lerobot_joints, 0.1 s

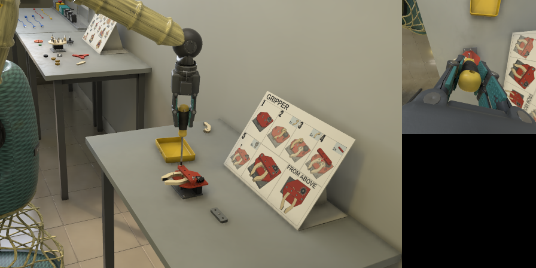R joints 164 1 10 101 -4 -63 98, 687 -143 232, 0 -1 -100, 100 5 0, 31. Torso joints 406. Base. Camera 626 -1440 769, 8 91 -41, 100 -6 7
{"j1.pos": 164.1, "j2.pos": 0.7, "j3.pos": 9.5, "j4.pos": 100.9, "j5.pos": -4.0, "j6.pos": -63.5, "j7.pos": 98.0, "grip.pos": 27, "t1.pos": 405.7, "forward.pos": 0.0, "left.pos": 0.0, "turn_left.pos": 0.0}

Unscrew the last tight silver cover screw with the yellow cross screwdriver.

{"j1.pos": 162.8, "j2.pos": 7.0, "j3.pos": 15.2, "j4.pos": 101.3, "j5.pos": -12.4, "j6.pos": -63.9, "j7.pos": 78.8, "grip.pos": 1, "t1.pos": 405.4, "forward.pos": -0.1, "left.pos": 0.1, "turn_left.pos": 0.0}
